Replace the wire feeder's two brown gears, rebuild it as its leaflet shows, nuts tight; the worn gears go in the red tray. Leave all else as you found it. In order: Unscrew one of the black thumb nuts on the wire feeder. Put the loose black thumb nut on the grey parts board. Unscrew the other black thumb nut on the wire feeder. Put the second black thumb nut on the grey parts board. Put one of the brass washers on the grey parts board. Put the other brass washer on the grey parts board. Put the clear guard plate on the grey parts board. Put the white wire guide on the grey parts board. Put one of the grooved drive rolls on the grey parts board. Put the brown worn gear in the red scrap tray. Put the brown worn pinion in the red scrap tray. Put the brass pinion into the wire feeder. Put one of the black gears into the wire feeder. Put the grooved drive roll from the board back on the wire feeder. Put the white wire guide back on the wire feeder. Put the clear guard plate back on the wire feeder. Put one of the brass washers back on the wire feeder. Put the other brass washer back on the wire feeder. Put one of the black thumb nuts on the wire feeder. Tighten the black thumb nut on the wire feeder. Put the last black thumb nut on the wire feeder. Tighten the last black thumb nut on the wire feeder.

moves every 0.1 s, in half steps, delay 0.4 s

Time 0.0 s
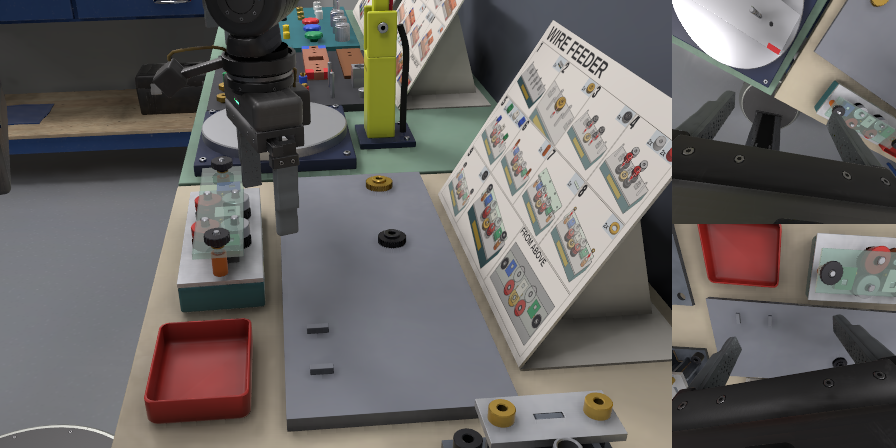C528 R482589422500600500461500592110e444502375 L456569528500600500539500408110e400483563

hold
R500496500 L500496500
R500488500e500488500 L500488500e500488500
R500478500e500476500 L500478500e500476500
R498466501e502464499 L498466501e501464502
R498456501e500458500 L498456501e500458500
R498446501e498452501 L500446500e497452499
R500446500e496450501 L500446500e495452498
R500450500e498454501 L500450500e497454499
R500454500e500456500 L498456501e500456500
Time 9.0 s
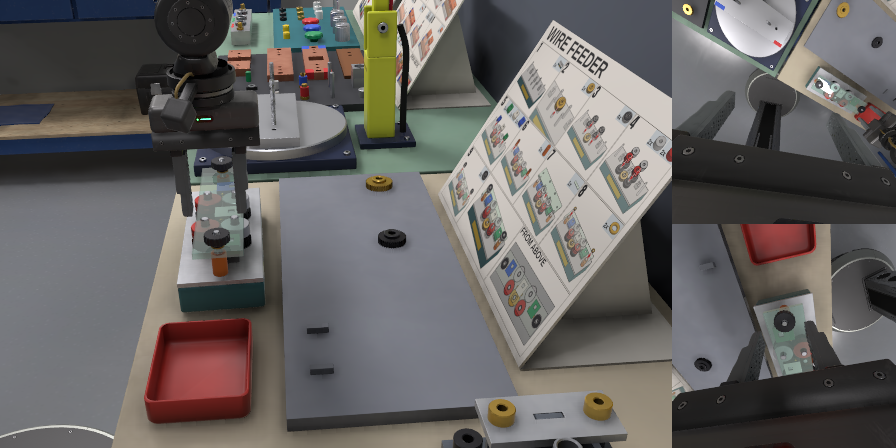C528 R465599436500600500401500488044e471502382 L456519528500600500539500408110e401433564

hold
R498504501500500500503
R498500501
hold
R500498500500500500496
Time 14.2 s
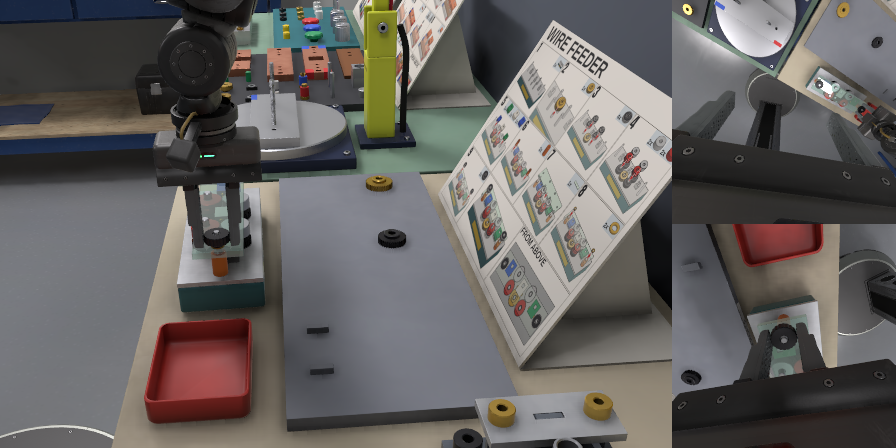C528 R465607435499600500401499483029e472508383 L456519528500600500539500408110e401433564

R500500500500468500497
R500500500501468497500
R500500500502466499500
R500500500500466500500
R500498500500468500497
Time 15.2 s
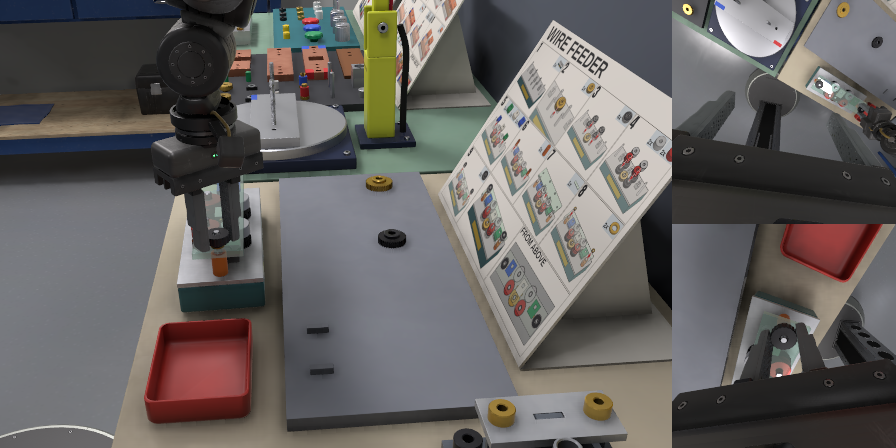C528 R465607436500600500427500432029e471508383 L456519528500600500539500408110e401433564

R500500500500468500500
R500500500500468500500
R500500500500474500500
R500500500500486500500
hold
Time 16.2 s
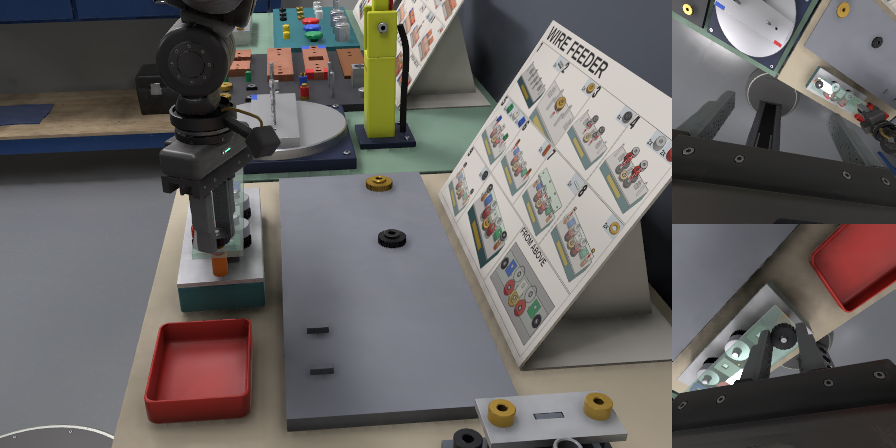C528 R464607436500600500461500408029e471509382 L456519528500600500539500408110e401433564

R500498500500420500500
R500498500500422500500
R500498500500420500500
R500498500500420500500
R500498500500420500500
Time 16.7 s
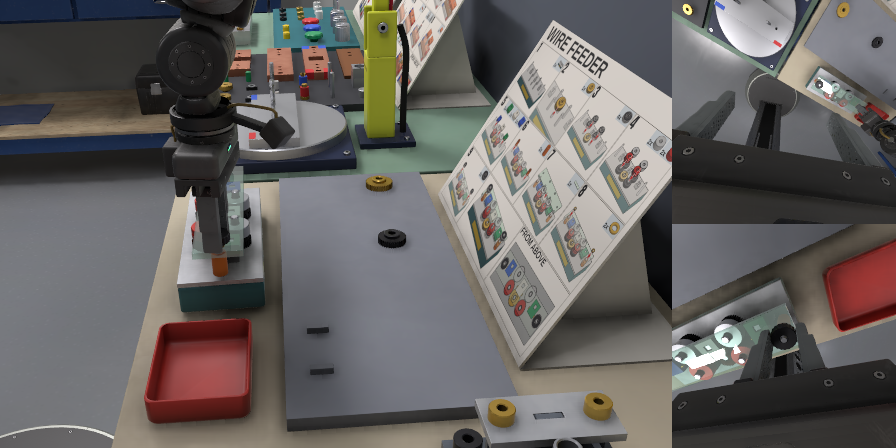C528 R464607436500600500508500400029e471509382 L456519528500600500539500408110e401433564

R500498500500422500500
R500498500500420500500
R500498500500420500500
R500498500500420500500
R500498500500422500500
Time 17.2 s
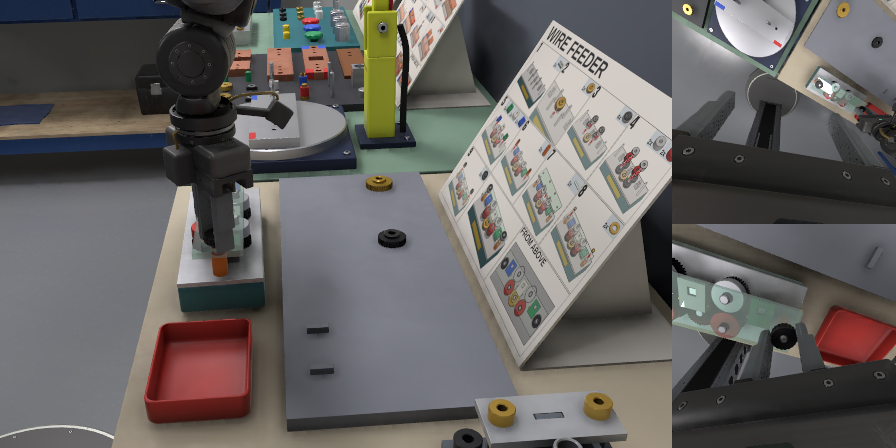C528 R464607435500600500570500429029e471510382 L456519528500600500539500408110e401433564

R500498500500420500500
R500498500500420500500
R500498500500420500500
R500498500500422500500
R500498500500422500500
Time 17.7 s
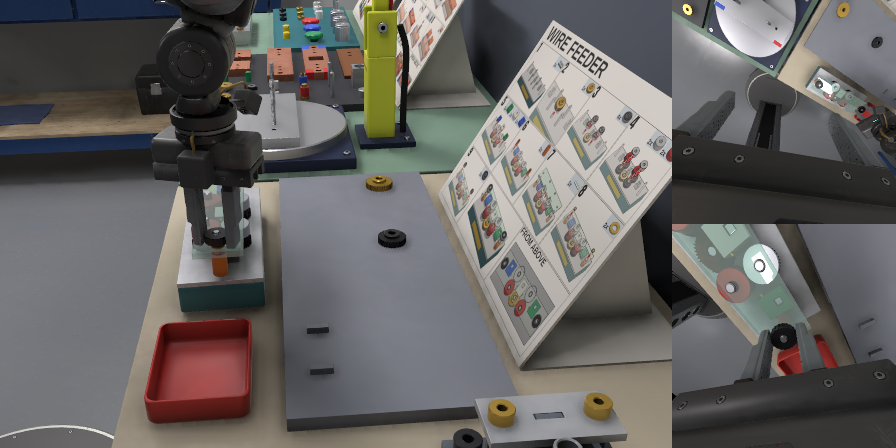C528 R465607435500600500600500492029e471511381 L456519528500600500539500408110e401433564

R500498500500420500500
R500498500500420500500
R500498500500424500500
R500498500500450500500
R500500500500480500500
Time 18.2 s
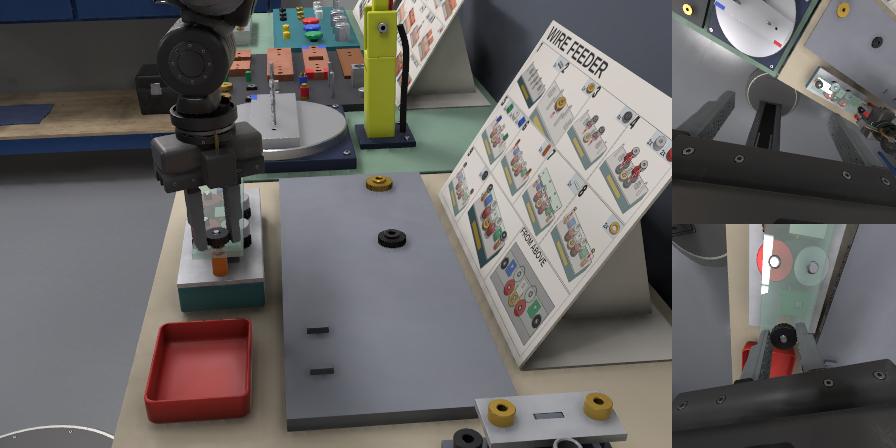C528 R465607435500600500581500558029e470512381 L456519528500600500539500408110e401433564

hold
hold
R500500500500500500500
hold
R500498500
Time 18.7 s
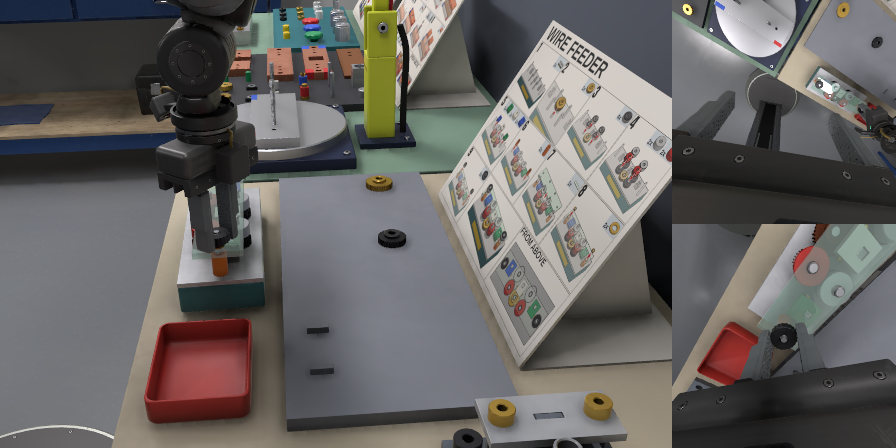C528 R465607435500600500555500584029e470512381 L456519528500600500539500408110e401433564

hold
R500500500
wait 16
R500500500500500500517
hold
hold
hold
hold
hold
hold
hold
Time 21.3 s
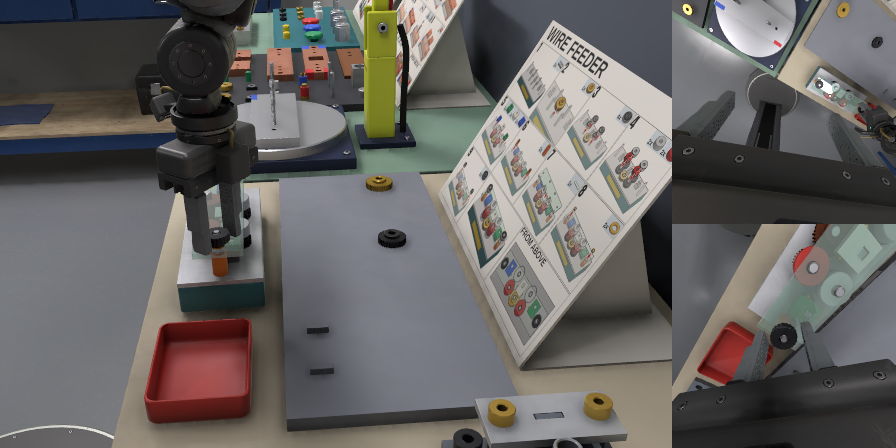C528 R465607435500600500555500584046e470512381 L456519528500600500539500408110e401433564

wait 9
R500500500500508500500
R498500501500530500500
R498500501500552500500
R498498501500564500500
R500498500500566500500
R500500500500566500500
R500500500500566500500
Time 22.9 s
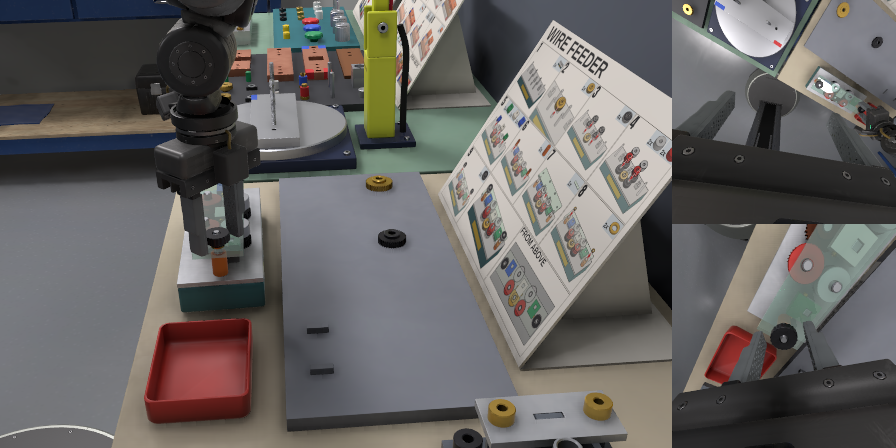C528 R465607435500600500570500572046e470512381 L456519528500600500539500408110e401433564

R500500500500564500500
R498500501500564500500
R498500501500564500500
R500500500500566500500
R500500500500566500500
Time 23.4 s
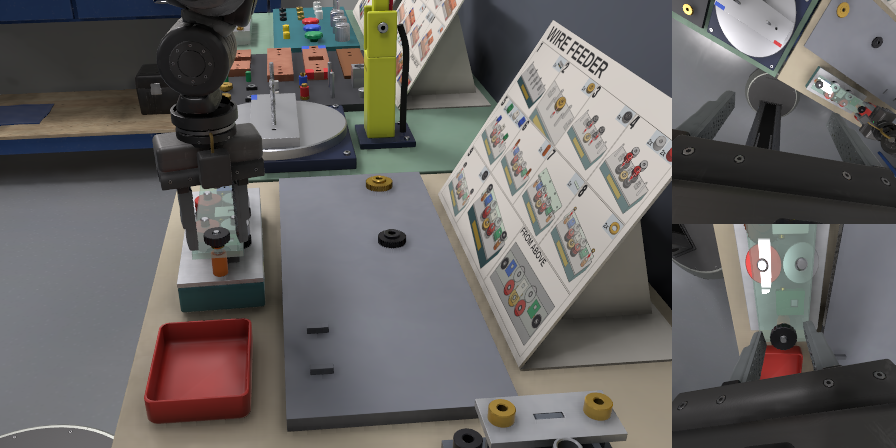C528 R465607435500600500598500521046e470513380 L456519528500600500539500408110e401433564

R500500500500564500500
R499500503500566500500
R501500502500566500500
R500500500500564500500
R500498500500564500500
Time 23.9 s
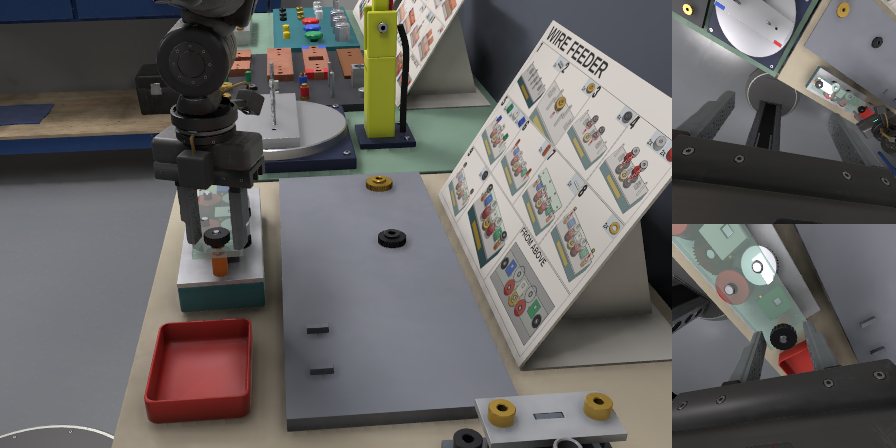C528 R465607435500600500593500464046e469514380 L456519528500600500539500408110e401433564

R498498501500566500500
R498500501500566500500
R500500500498564501500
R500500500498564501500
R500500500500566500500
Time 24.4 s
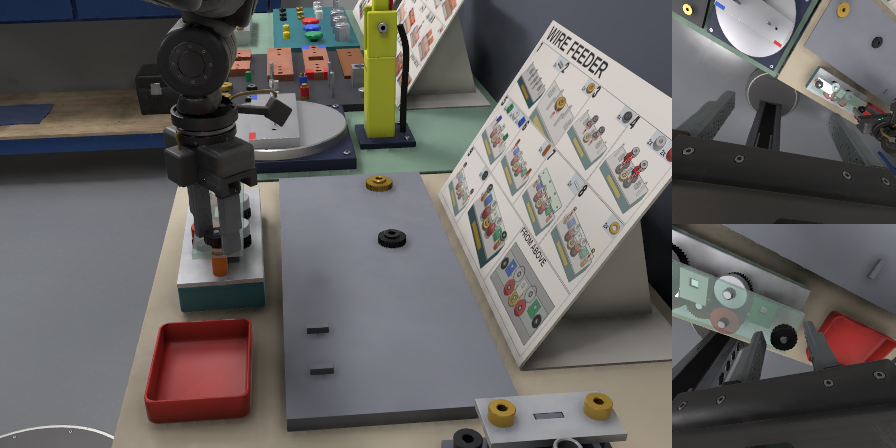C528 R465606436500600500558500419046e469515380 L456519528500600500539500408110e401433564

R498500501500566500500
R500500500500566500500
R500500500500564500500
R500500500500564500500
R498498501500566500500
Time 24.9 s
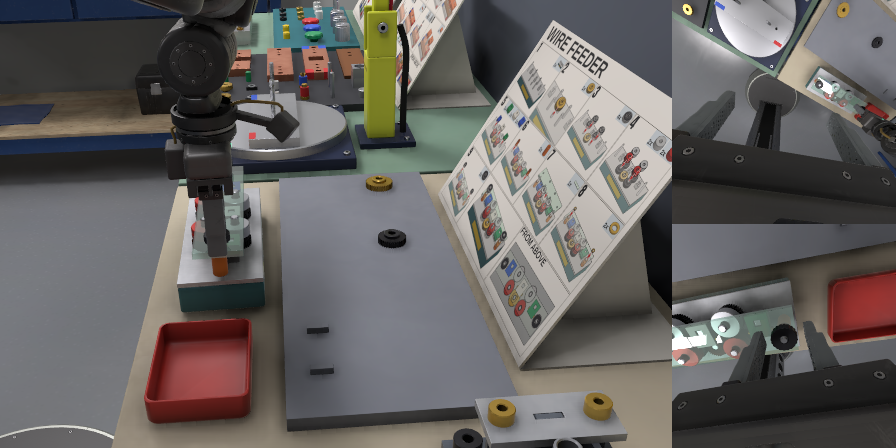C528 R465607436500600500504500400046e469515380 L456519528500600500539500408110e401433564

R498498501500558500500
R500500500500534500500
hold
hold
hold
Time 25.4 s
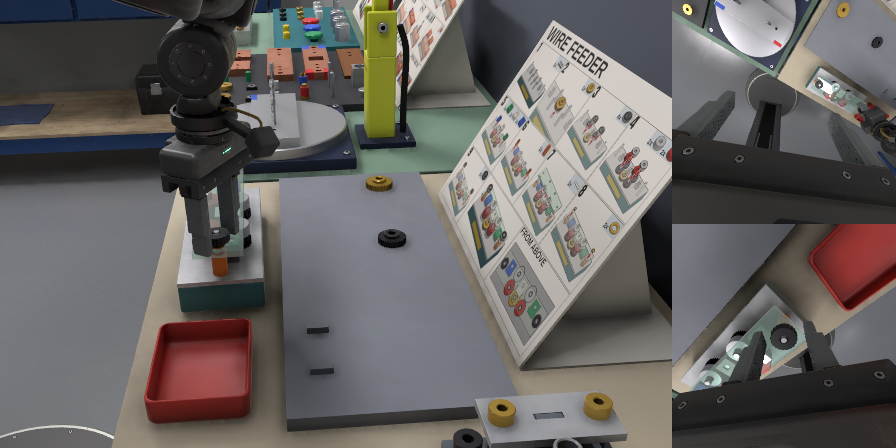C528 R464606436500600500450500413046e469516379 L456519528500600500539500408110e401433564

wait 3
R500500500500500500497
hold
hold
R498498501500500500497
hold
R500500500500500500497
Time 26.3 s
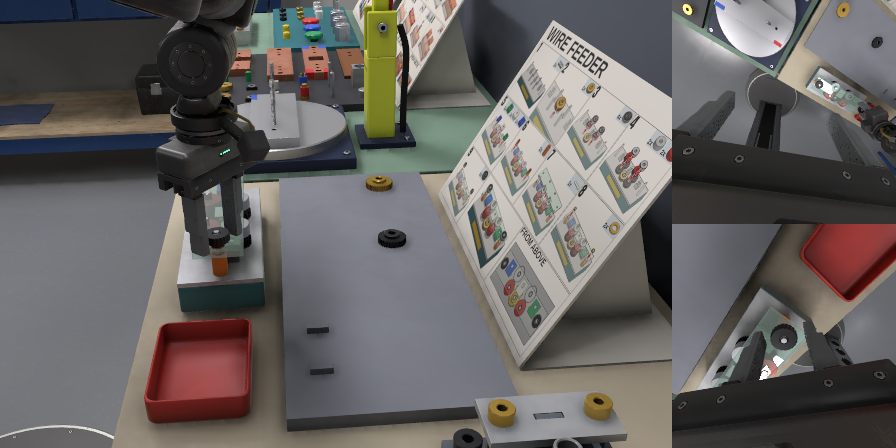C528 R465607435500600500445500416043e469516379 L456519528500600500539500408110e401433564

R500500500
R500500500500500500497
hold
R500500500500500500497
hold
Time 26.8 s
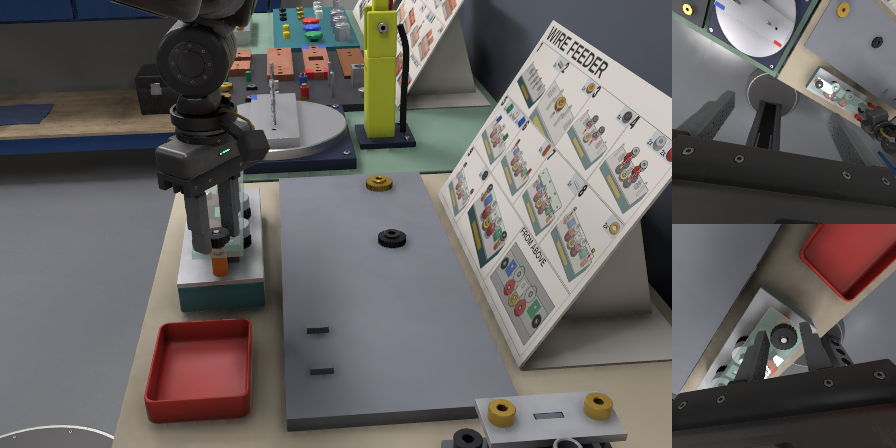C528 R465607435500600500445500416037e469516379 L456519528500600500539500408110e401433564

R500500500500500500497
hold
R500500500500500500497
hold
hold
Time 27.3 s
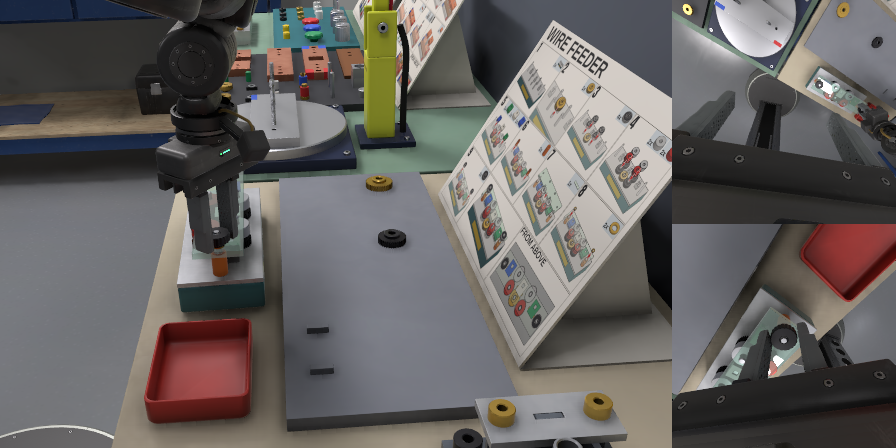C528 R465607435500600500445500416029e468516379 L456519528500600500539500408110e401433564

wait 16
R500500500499492498500
R500500500499466498500
R500500500500442500500
R498500501500430500500
R498500501500428500500
R500500500500428500500
R500500500500428500500
R500500500500430500500
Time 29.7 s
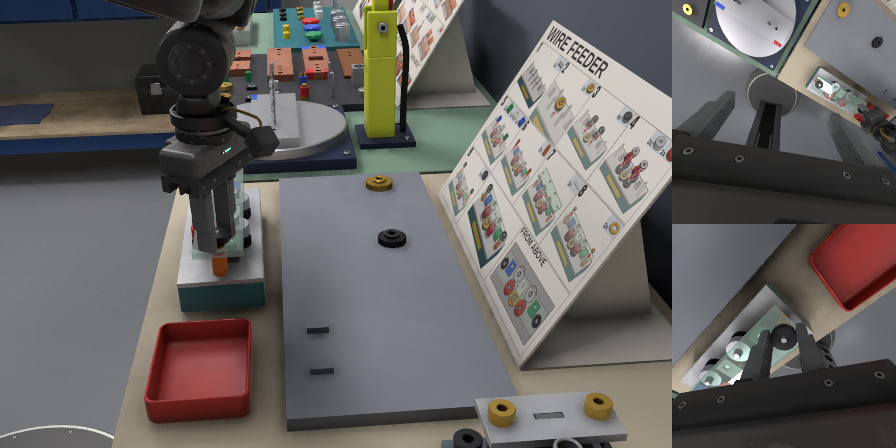C528 R465607436500600500470500404029e469517379 L456519528500600500539500408110e401433564

R500500500500430500500
R500500500500428500500
R500500500500428500500
R498500501500428500500
R498500501500428500500
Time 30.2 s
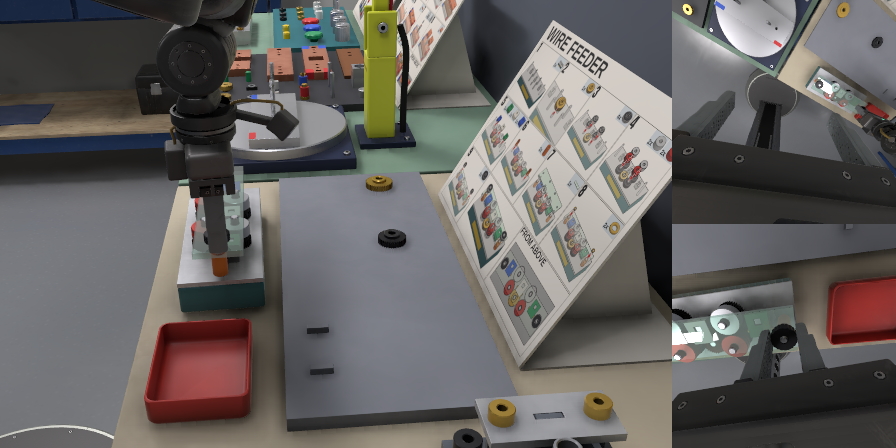C528 R465607436500600500533500405029e468517379 L456519528500600500539500408110e401433564

R498500501500428500500
R500500500500430500500
R500498500500430500500
R500498500500430500500
R500498500500428500500
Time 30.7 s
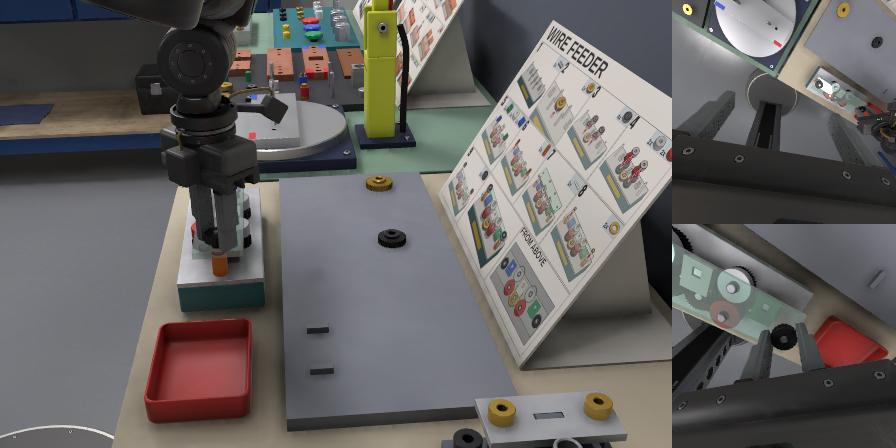C528 R465607436500600500583500444029e468518379 L456519528500600500539500408110e401433564

R500498500500436500500
R500498500500462500500
hold
R500500500500498500500
hold
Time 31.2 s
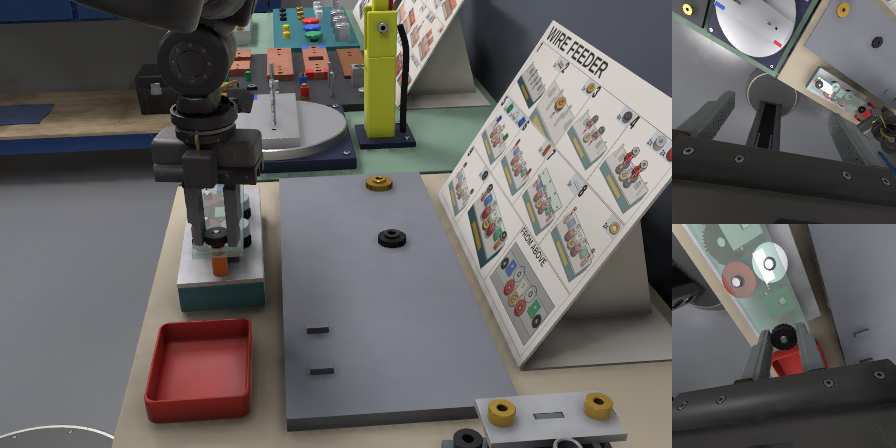C528 R465607436500600500600500503029e468518379 L456519528500600500539500408110e401433564

hold
hold
hold
R500498500
hold
R500500500
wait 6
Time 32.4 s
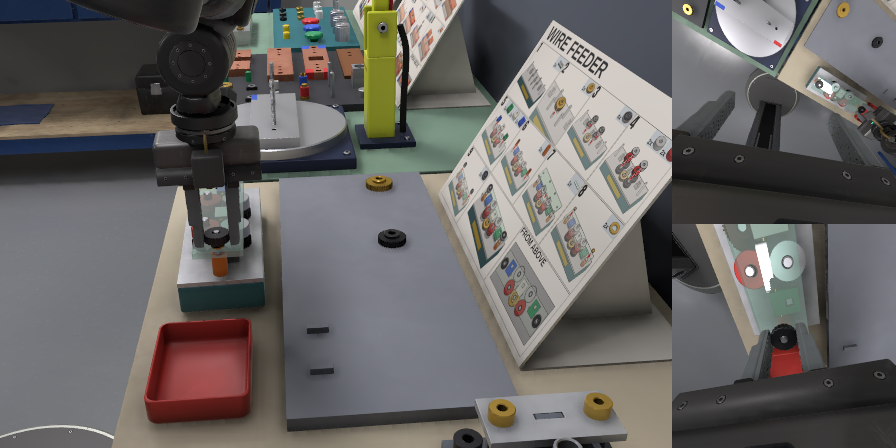C528 R465606436500600500599500514029e468518379 L456519528500600500539500408110e401433564

hold
hold
hold
hold
hold
hold
hold
hold
hold
hold
R500500500500500500517
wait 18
R500500500500500500497
hold
hold
hold
R498498501500500500497
hold
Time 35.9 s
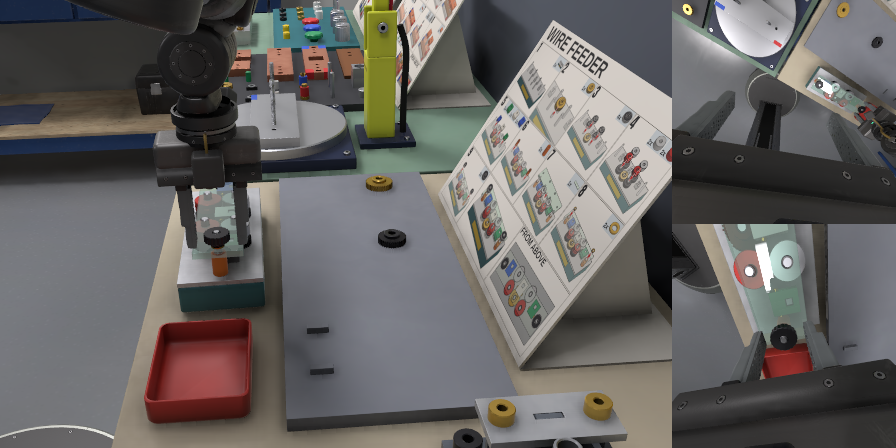C528 R465607436500600500599500514046e468518379 L456519528500600500539500408110e401433564

R500500500500500500497
hold
R500500500500500500497
hold
R500498500500500500497
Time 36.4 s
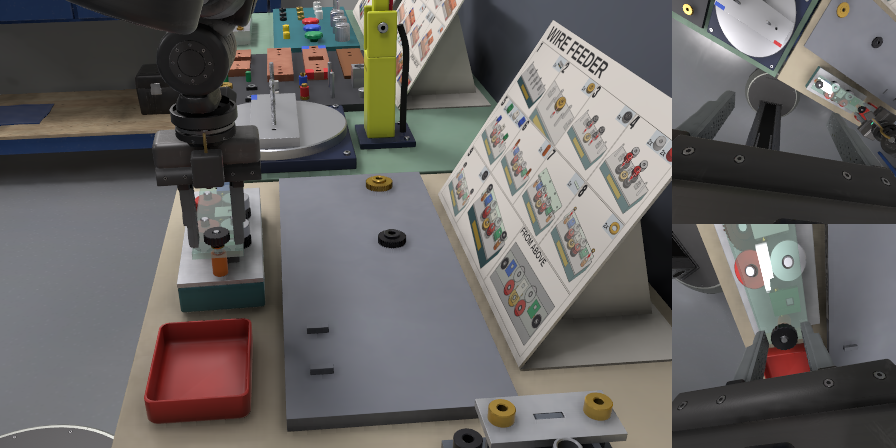C528 R465606436500600500599500514037e468518379 L456519528500600500539500408110e401433564

hold
R500500500500500500497
hold
R500500500500500500497
hold
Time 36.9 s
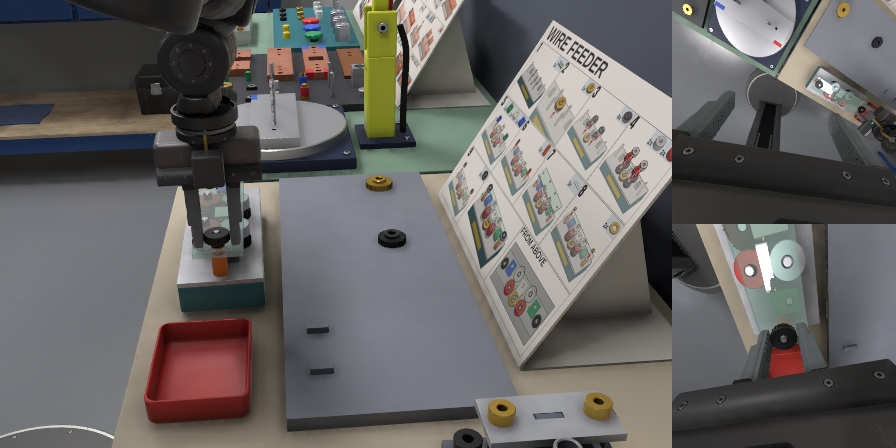C528 R465606435500600500599500514031e468518379 L456519528500600500539500408110e401433564

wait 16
R500500500500492500500
R500500500500480500500
R500500500500472500500
R500500500500468500500
R500500500500466500500
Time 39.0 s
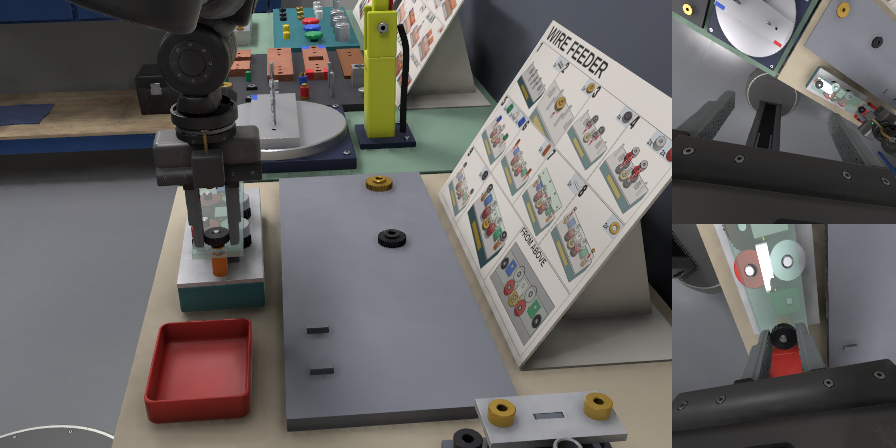C528 R465606435500600500599500516029e468518379 L456519528500600500539500408110e401433564

R500500500500466500500
R500500500500468500500
R500500500500468500500
R498500501500468500500
R498500501500468500500
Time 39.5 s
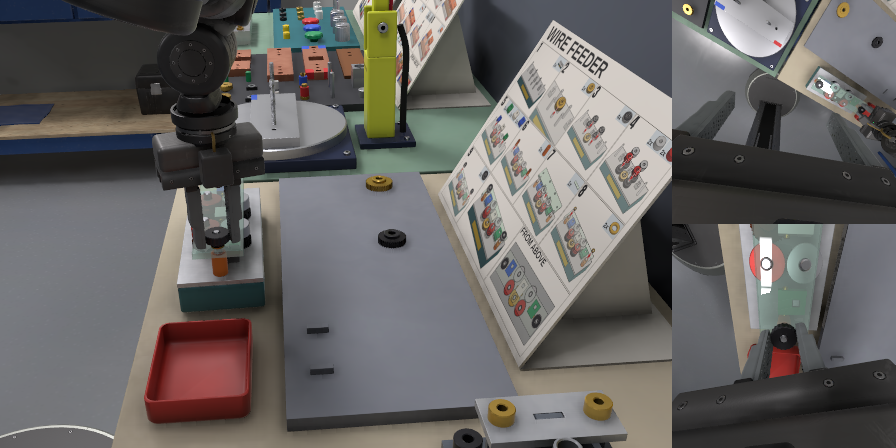C528 R465606435500600500591500542029e468518379 L456519528500600500539500408110e401433564

R498500501500468500500
R500500500500466500500
R500500500500466500500
R500500500500468500500
R500500500500468500500
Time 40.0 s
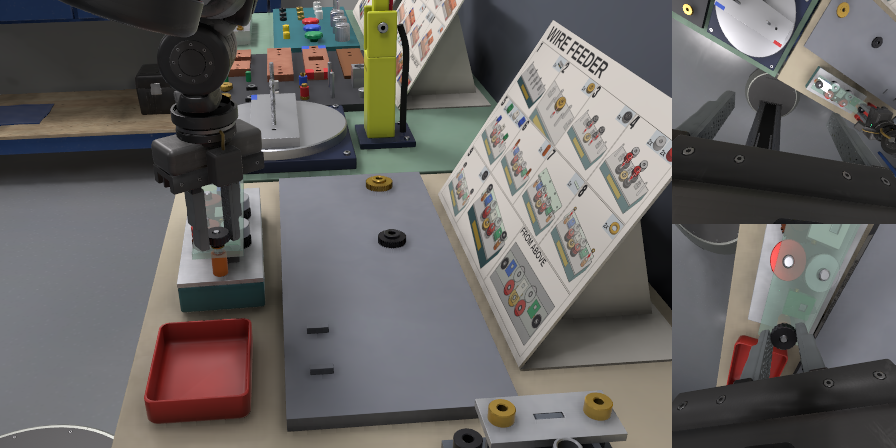C528 R465606435500600500575500566029e468519379 L456519528500600500539500408110e401433564

R500500500500474500500
hold
hold
hold
R500500500500500500516
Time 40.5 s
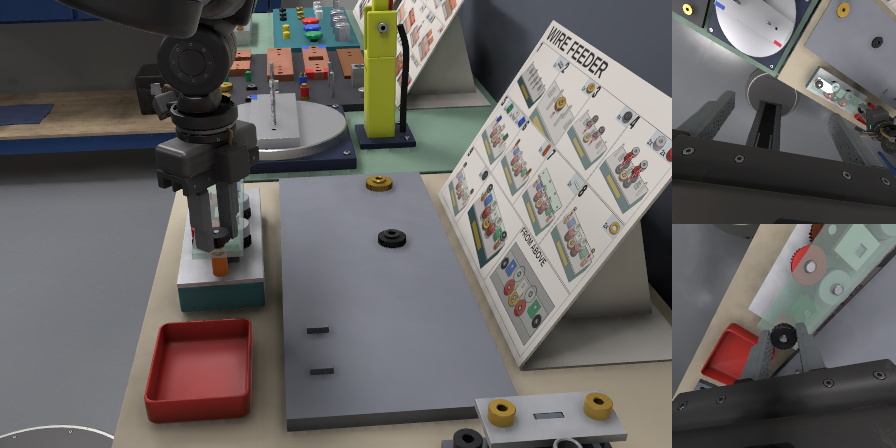C528 R465606435500600500554500584029e468519379 L456519528500600500539500408110e401433564

hold
hold
hold
hold
hold
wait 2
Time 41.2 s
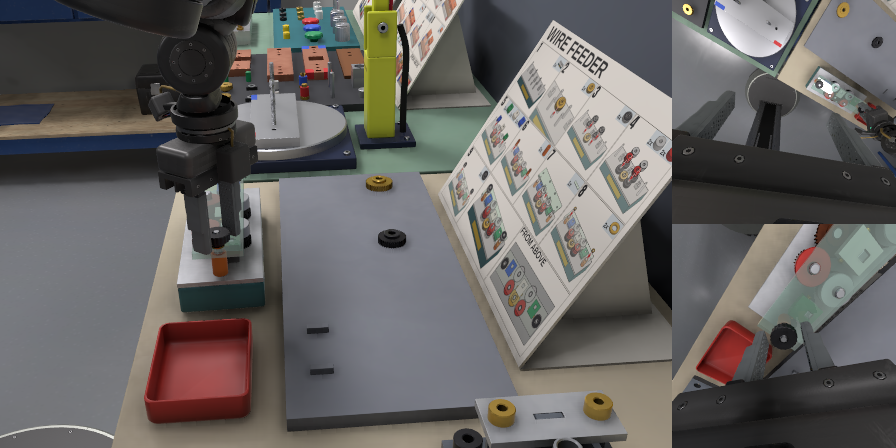C528 R465606435500600500553500585045e468519379 L456519528500600500539500408110e401433564

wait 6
R500500500500514500500
R498500501500538500500
R498500501500558500500
R498498501500564500500
R500498500500566500500
R500500500500566500500
R500500500500566500500
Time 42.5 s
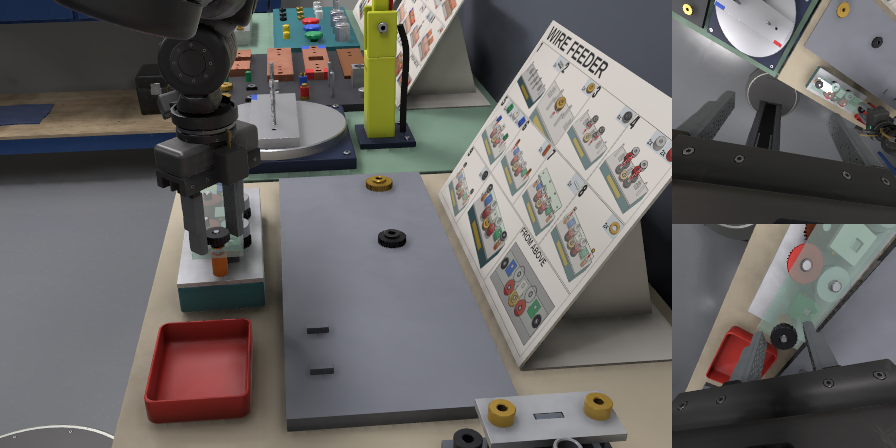C528 R464606435500600500571500571045e468519379 L456519528500600500539500408110e401433564

R500500500500564500500
R500500500500564500500
R498500501500566500500
R499500503500566500500
R499500503500566500500
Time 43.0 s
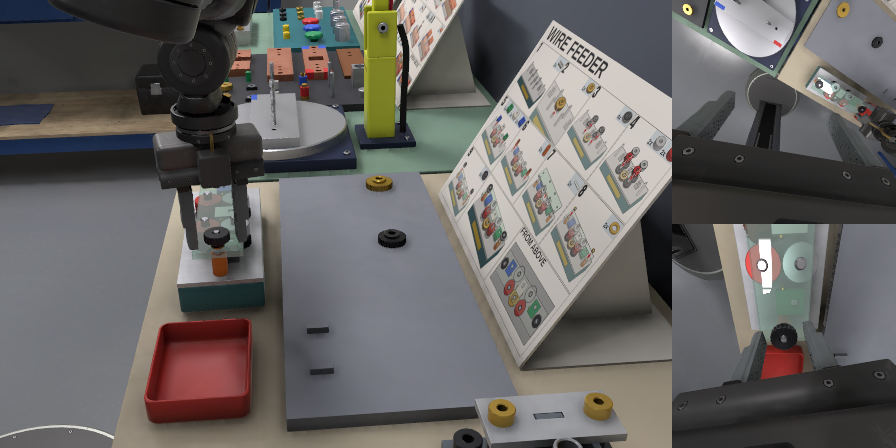C528 R465606435499600500598501520045e467520378 L456519528500600500539500408110e401433564

R500500500500564500500
R500498500500564500500
R500498500500564500500
R500500500498564501500
R500500500498566501500
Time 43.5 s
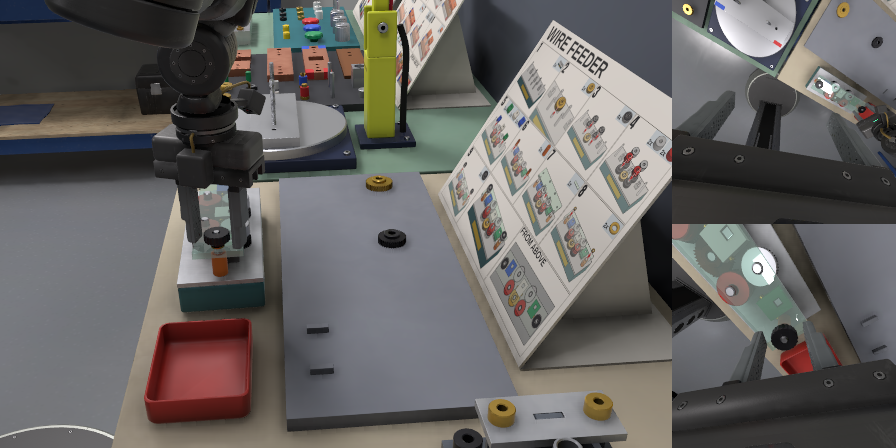C528 R464606436499600500593501463045e467521378 L456519528500600500539500408110e401433564

R500500500500566500500
R498500501499566498500
R497500499499564498500
R498500501500566500500
R500500500500566500500
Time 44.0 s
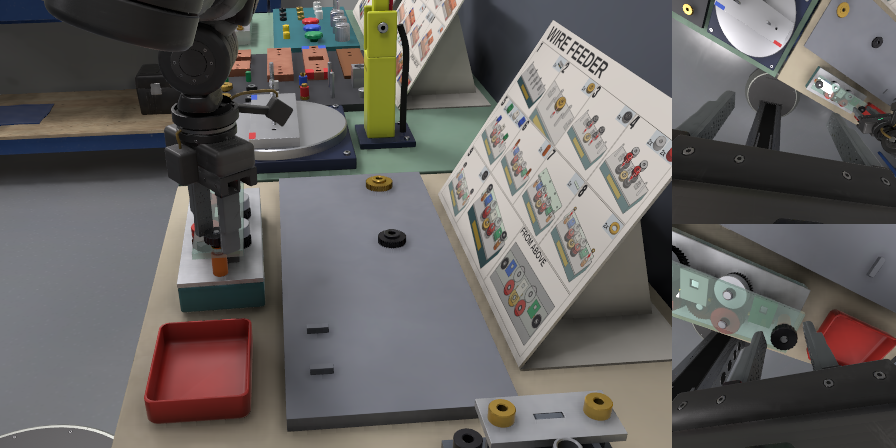C528 R465606436499600500557501418045e467521378 L456519528500600500539500408110e401433564

R502500499500564500500
R500498500500564500500
R500498500500564500500
R501500502500564500500
R501500502500566500500
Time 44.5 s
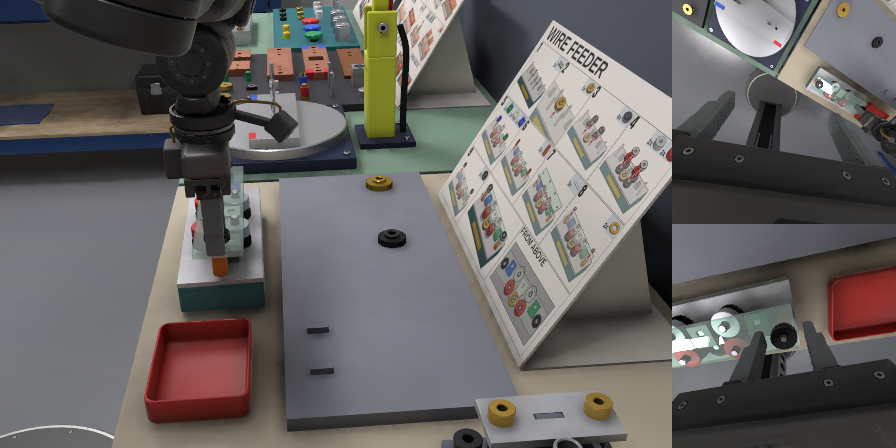C528 R465606435500600500503500400045e467522378 L456519528500600500539500408110e401433564

R500500500500552500500
R500500500500526500500
hold
hold
hold
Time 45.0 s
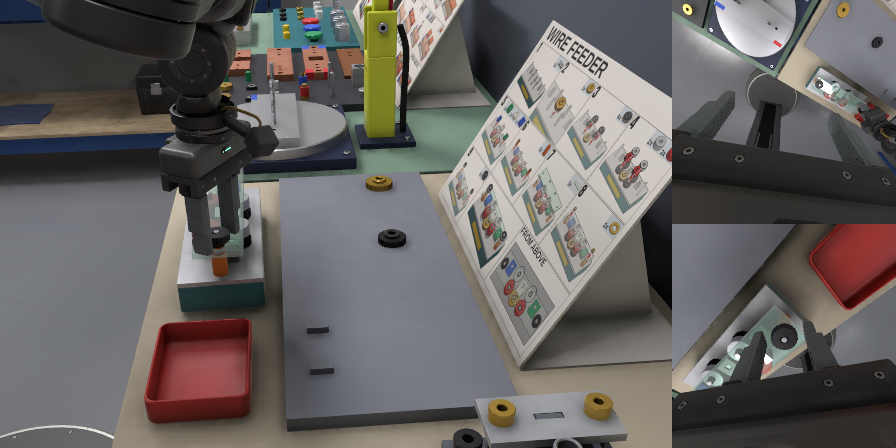C528 R465606436500600500450500414045e466522378 L456519528500600500539500408110e401433564

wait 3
R500500500500500500497
hold
hold
R497500499500500500497
hold
R500498500500500500497
hold
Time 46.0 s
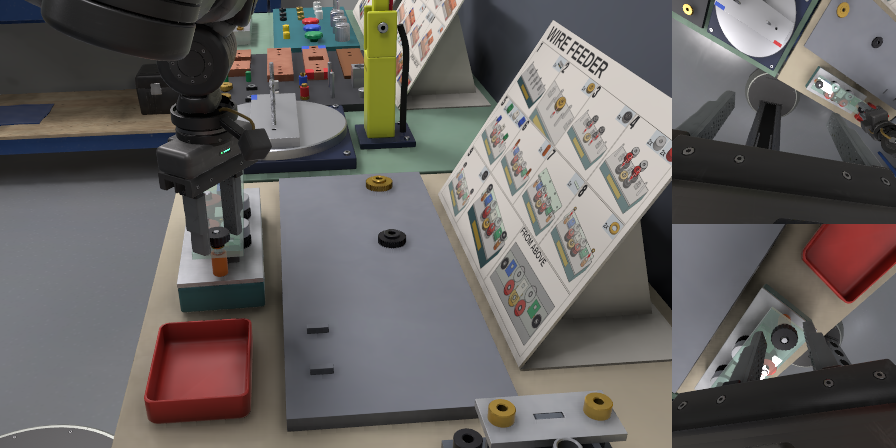C528 R465606436500600500447500415042e466522378 L456519528500600500539500408110e401433564

R501500502500500500497
hold
R498500501500500500497
hold
R500500500500500500497
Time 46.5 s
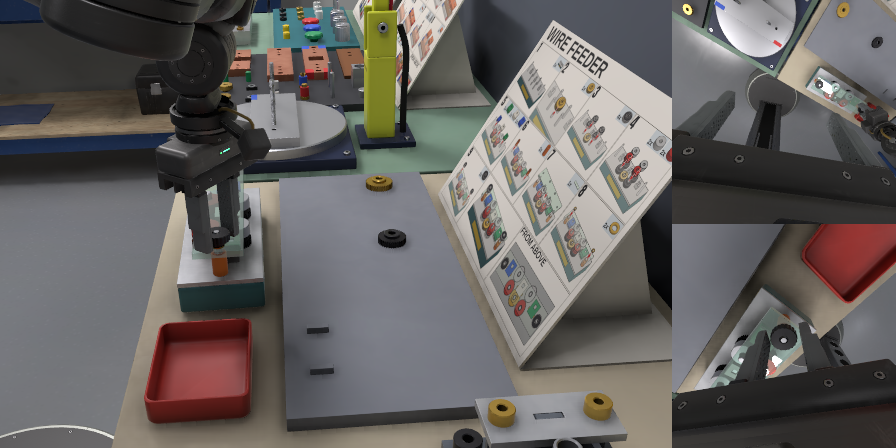C528 R465606435500600500447500415032e466522378 L456519528500600500539500408110e401433564

hold
R500500500500500500497
hold
hold
hold
hold
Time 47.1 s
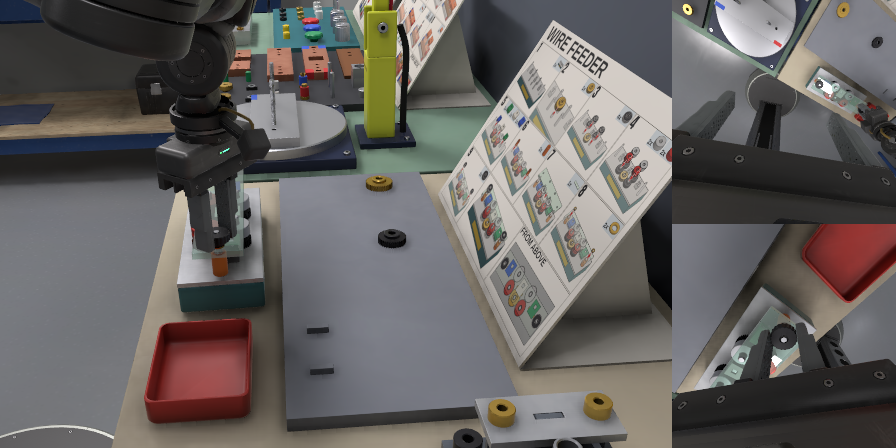C528 R465606436500600500447500415029e466522378 L456519528500600500539500408110e401433564

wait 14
R500500500500482500500
R500500500500450500500
R500500500500426500500
R500500500500418500500
R500500500500416500500
R500500500500416500500
R500500500500416500500
R500500500500416500500
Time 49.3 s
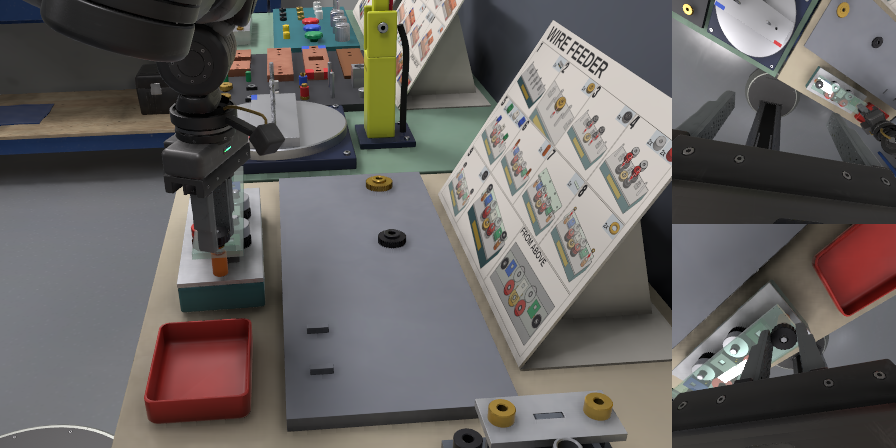C528 R465606436500600500482500402029e466523378 L456519528500600500539500408110e401433564

R500500500500416500500
R500500500500416500500
R500500500500416500500
R500500500500416500500
R500500500500416500500
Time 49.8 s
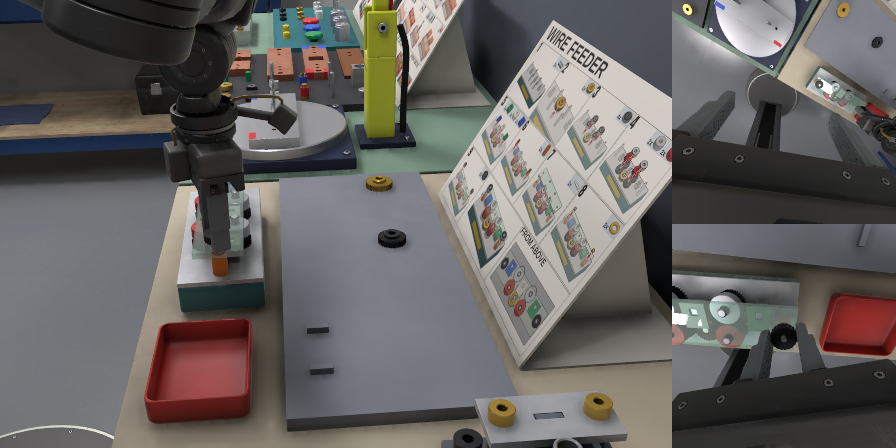C528 R465606435500600500553500415029e466523378 L456519528500600500539500408110e401433564

R500500500500414500500
R500500500500414500500
R500500500500416500500
R500500500500418500500
R500500500500416500500
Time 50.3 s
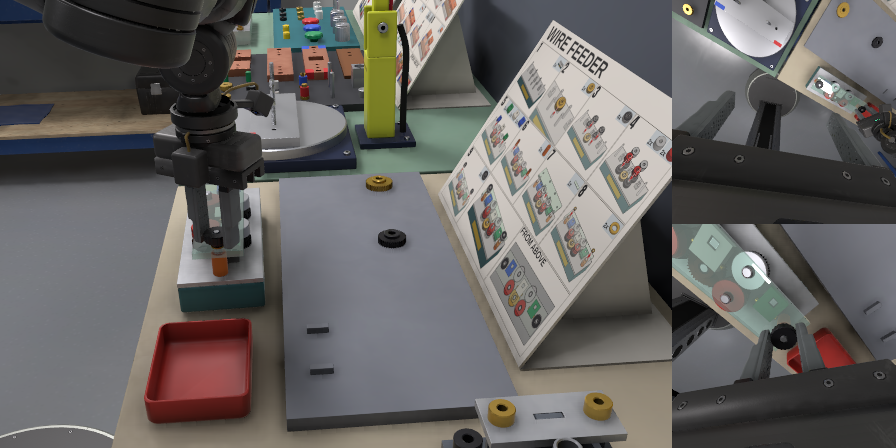C528 R465606435500600500597500474029e466524378 L456519528500600500539500408110e401433564

R500500500501414502500
R500500500501416502500
R500500500500416500500
R500500500500434500500
R500500500500466500500
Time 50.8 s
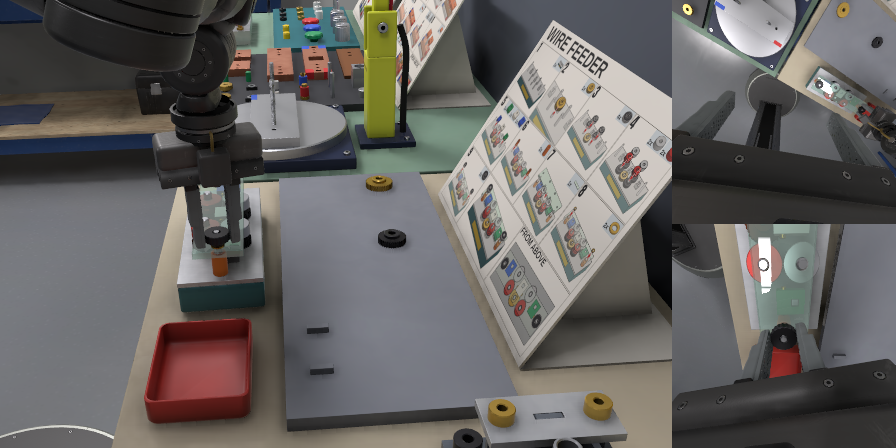C528 R465606435500600500588500547029e466524378 L456519528500600500539500408110e401433564

hold
hold
R500500500500500500500
hold
R500498500
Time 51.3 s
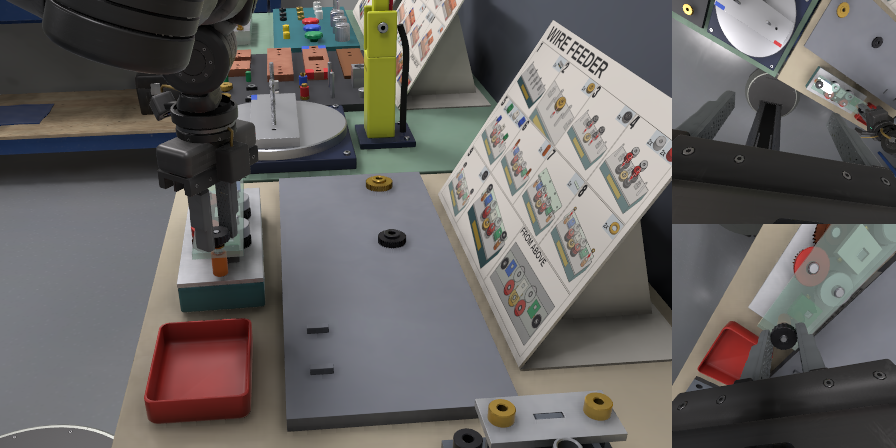C528 R465606435500600500553500585029e466525378 L456519528500600500539500408110e401433564

hold
R500500500
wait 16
R500500500500500500516
hold
hold
hold
hold
hold
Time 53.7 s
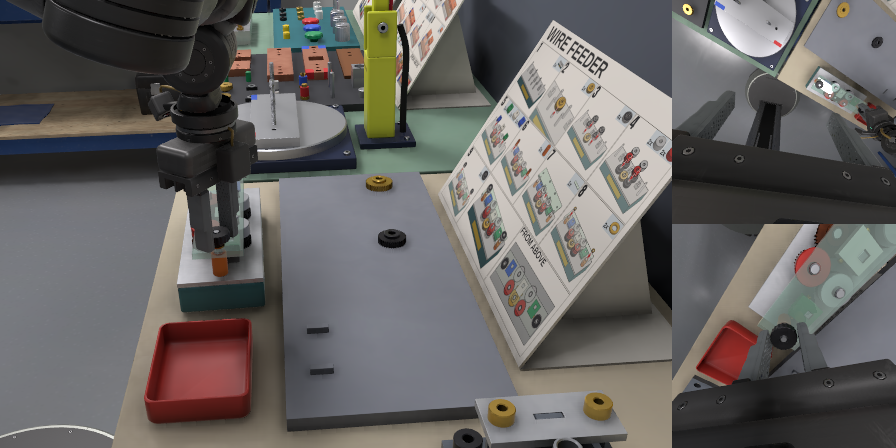C528 R465606435500600500553500585045e466525378 L456519528500600500539500408110e401433564

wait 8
R500500500500506500500
R500500500500528500500
R498500501500552500500
R498500501500562500500
R498498501500564500500
R500498500500566500500
R500500500500566500500
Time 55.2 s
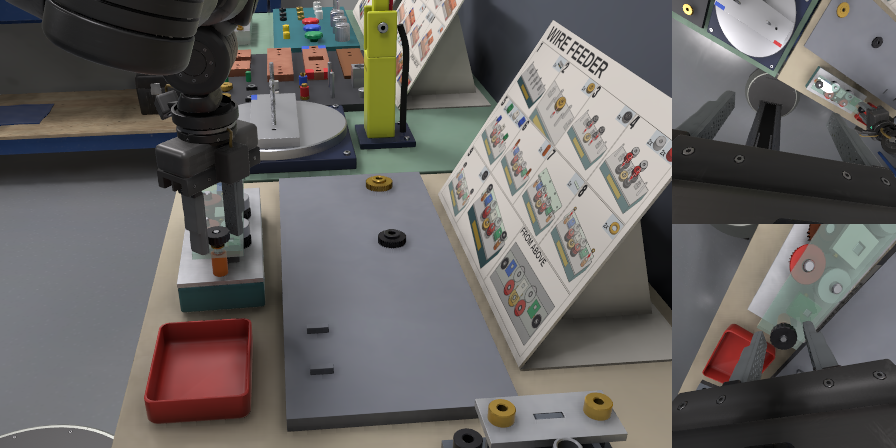C528 R465606435500600500568500574045e466525378 L456519528500600500539500408110e401433564

R500500500500566500500
R498500501500566500500
R499500503500564500500
R501500502500564500500
R500500500500566500500
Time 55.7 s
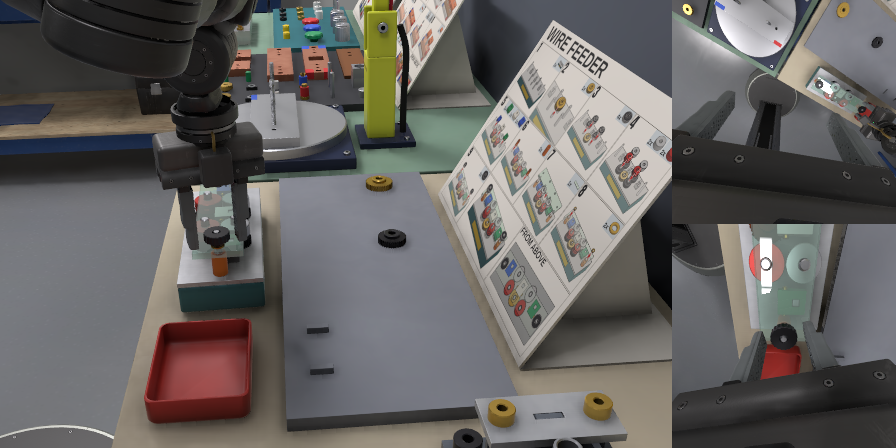C528 R465606435499600500597501524045e466525378 L456519528500600500539500408110e401433564

R500500500500566500500
R500498500500564500500
R500498500500564500500
R500500500500566500500
R500500500498566501500
